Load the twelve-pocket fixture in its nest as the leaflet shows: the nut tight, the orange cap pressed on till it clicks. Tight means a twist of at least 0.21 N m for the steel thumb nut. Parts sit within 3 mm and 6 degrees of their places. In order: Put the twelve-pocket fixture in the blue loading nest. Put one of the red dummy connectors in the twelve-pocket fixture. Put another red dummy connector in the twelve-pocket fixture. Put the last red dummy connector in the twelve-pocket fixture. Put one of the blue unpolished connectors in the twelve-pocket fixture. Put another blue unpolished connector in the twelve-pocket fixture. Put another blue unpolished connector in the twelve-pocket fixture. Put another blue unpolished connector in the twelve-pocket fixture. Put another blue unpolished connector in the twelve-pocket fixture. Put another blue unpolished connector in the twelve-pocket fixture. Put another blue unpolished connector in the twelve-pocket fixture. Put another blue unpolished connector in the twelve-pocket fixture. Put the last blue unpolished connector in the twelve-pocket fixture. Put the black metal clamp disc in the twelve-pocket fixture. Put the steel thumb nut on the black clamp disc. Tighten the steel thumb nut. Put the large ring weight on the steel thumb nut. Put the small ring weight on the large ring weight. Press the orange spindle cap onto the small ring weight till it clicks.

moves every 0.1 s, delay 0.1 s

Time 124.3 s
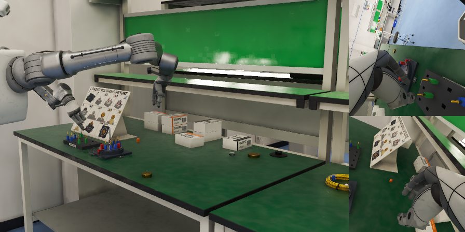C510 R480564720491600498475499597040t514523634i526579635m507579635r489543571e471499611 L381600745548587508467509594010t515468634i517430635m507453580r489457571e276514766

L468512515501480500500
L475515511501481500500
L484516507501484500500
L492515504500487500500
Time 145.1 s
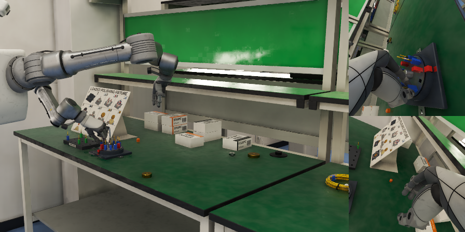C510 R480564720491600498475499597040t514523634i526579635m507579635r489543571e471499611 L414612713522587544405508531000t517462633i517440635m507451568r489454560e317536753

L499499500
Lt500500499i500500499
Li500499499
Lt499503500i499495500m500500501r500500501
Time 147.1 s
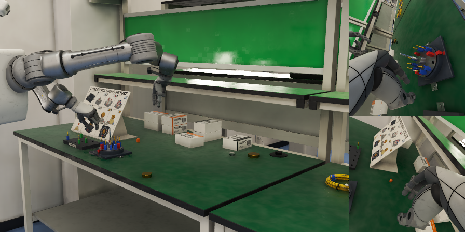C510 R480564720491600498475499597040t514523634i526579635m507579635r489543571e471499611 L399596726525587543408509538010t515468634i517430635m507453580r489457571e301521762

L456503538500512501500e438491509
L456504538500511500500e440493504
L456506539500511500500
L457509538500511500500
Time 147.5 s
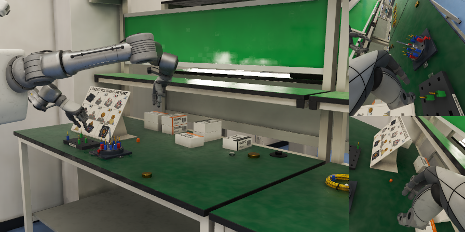C510 R480564720491600498475499597040t514523634i526579635m507579635r489543571e471499611 L382597742532587539415508552010t515468634i517430635m507453580r489457571e274517766

L457510536499512500500
L460513533499512501500
L464517529500511501500
L473521522500510500500
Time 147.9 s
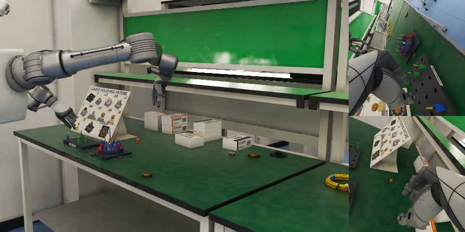C510 R480564720491600498475499597040t514523634i526579635m507579635r489543571e471499611 L367601755538587533424508564010t515468634i517430635m507453580r489457571e254516764

L484522513500508500500
L493517507500505500500
hold
hold
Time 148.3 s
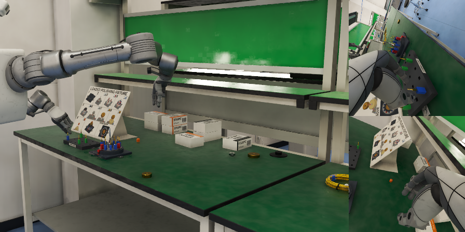C510 R480564720491600498475499597040t514523634i526579635m507579635r489543571e471499611 L360609761542586528432509573010t515468634i517430635m507453580r489457571e249521762

hold
hold
L498505500
L497511500
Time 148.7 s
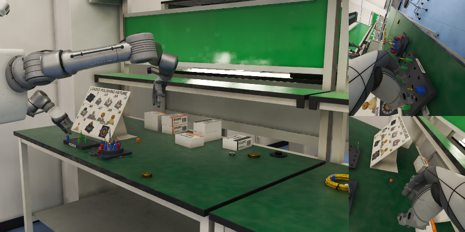C510 R480564720491600498475499597040t514523634i526579635m507579635r489543571e471499611 L360610761541587528432508573010t515468634i517430635m507453580r489457571e249521762

L498511500
L499508500
L499506500
L499503500
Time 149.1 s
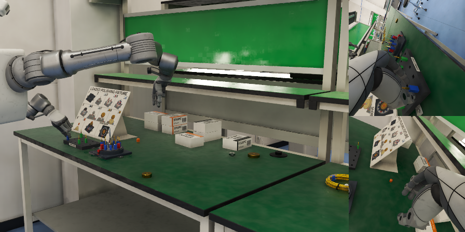C510 R480564720491600498475499597040t514523634i526579635m507579635r489543571e471499611 L359614761541587528432508573010t515468634i517430635m507453580r489457571e249525762

L499501499
L499500499
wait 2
Lt501496500i500503500
hold
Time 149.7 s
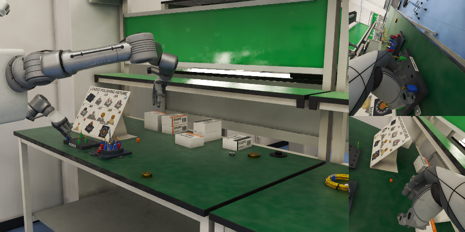C510 R480564720491600498475499597040t514523634i526579635m507579635r489543571e471499611 L359615761541587528432508573010t515468634i517430635m507453580r489457571e249526762

Li500504500
Lt501497500i500504500
Li500504500
Lt500497500i500504500
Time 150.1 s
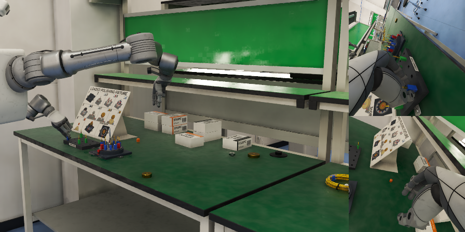C510 R480564720491600498475499597040t514523634i526579635m507579635r489543571e471499611 L359615761541587528432508573005t516464634i517433635m507453580r489457571e249526762

Lt500497500i500504500
Lt500493498i501507498
Lt502477491i504522490m500500497r500499498
Lt505463481i508535480r500500497
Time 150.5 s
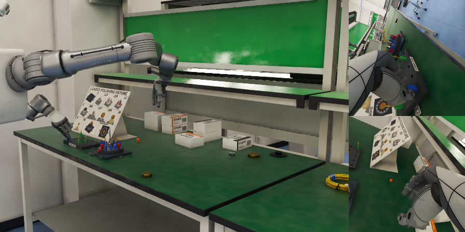C510 R480564720491600498475499597040t514523634i526579635m507579635r489543571e471499611 L359615761541587528432508573001t516462634i517437636m507453580r489457571e249526762

Lt505460478i508538477m500500497r500500497
Lt505460478i508538477m500500497r500500497
Lt505460478m500500497r500500497
Lt505461478m500500497r500500497
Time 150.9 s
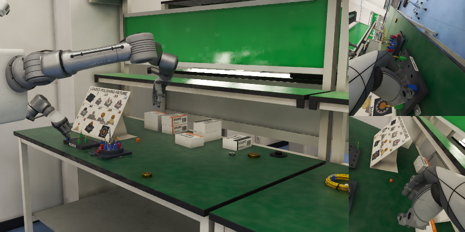C510 R480564720491600498475499597040t514523634i526579635m507579635r489543571e471499611 L359615762541587528432508573000t517460633i518438635m507453576r489456567e249526762

Lt505461478m500500497r500499497
Lt505461478m500500497r500499497
Lt505461478m500500497r500499497
L499497499t505461479m500500497
